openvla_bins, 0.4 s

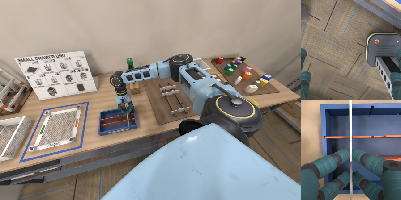R -149 71 636, 6 81 59, -98 17 -13, 0, tips 19 -6 130, 19 7 130, -19 7 130, -19 -6 131. L -534 247 139, 0 60 80, 75 -53 40, 112, tips 19 66 131, 19 -66 131, -19 -66 131, -19 66 131. Base. Head -41 53. Camera 1403, 0 -60 -80

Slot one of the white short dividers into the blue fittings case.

128 132 132 128 128 128 0 128 128 128 128 128 128 128 128 128 128 128 128 128 128 128 128 128 128 255 128 128 128 128 128 128 128 128 128 128 128 128 128 128 128 128 128
